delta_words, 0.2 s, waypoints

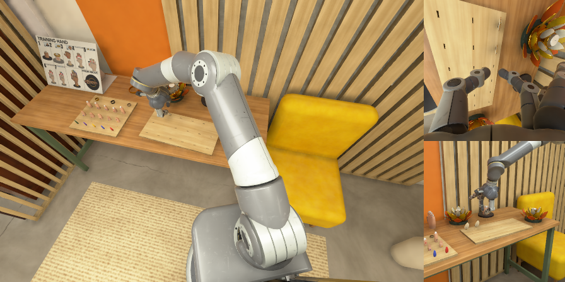R -241 742 716, 9 93 36, 21 -37 91, 16, tips 0 -21 175, 30 125 157, 0 19 178, -30 121 160. Base. Head -10 56. Camera 882, 0 83 56, 100 0 0

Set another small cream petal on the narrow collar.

R left 25 down 22 away 19 cw 3 close 1t500500500i500500500m500500500r500504496 B500500500 E499500
